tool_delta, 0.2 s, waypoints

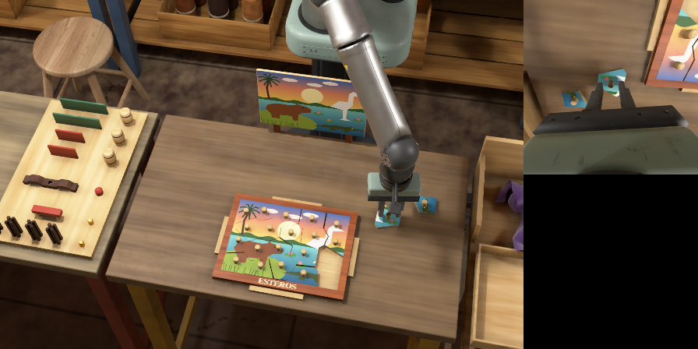R 220 1441 911, 0 100 0, -100 0 5, 28. Base. Camera 1480, -4 81 58, 100 5 0

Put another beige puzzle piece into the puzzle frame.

R500500499500500501500 B500500500
